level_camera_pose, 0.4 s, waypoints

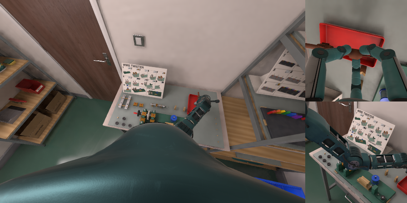R 411 777 412, 19 95 24, -54 31 -78, 20, tips 0 -20 151, 14 8 152, -16 9 152. Base. Camera 908, 0 87 50, 100 0 0
R603694353519595524446531422020t500500500i500500500m500500500 B500500500

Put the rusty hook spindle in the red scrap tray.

R603705353519595524446531422005t500519490i476492487m527485482
